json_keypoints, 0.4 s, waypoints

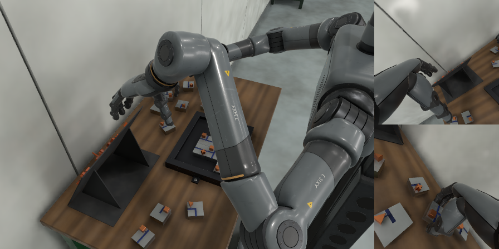R 696 -111 26, 0 0 -100, 87 49 -1, 56, tips 17 11 124, 27 83 125, 6 83 124, -13 40 67. L 493 353 375, 0 0 -100, -100 0 0, 96, tips 17 13 122, 29 -106 123, 6 -107 125, -18 -107 121. Base. Camera 194 770 836, 30 -65 -70, -91 -41 -1
{"right": {"points": [696.8, -110.5, 145.8, 663.4, -129.4, 26.0, 729.3, -92.2, 25.6], "thumb": [16.6, 10.6, 123.7], "index": [26.8, 82.7, 124.5], "middle": [5.6, 82.9, 124.3], "ring": [-13.1, 40.2, 66.6]}, "left": {"points": [493.2, 353.0, 495.3, 435.2, 353.0, 375.3, 551.2, 353.0, 375.3], "thumb": [16.8, 12.6, 122.0], "index": [29.1, -106.0, 123.5], "middle": [5.6, -106.9, 124.6], "ring": [-18.0, -107.0, 121.0]}, "base": [0.0, 0.0, 0.000]}

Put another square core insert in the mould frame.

{"right": {"points": [696.6, -110.3, 145.4, 667.7, -126.9, 25.5, 725.2, -94.5, 25.3], "thumb": [16.6, 15.8, 123.7], "index": [26.8, 77.7, 124.5], "middle": [5.6, 77.9, 124.3], "ring": [-13.1, 40.2, 66.7]}, "left": {"points": [492.8, 353.0, 495.4, 434.8, 353.0, 375.4, 550.8, 353.0, 375.4]}}
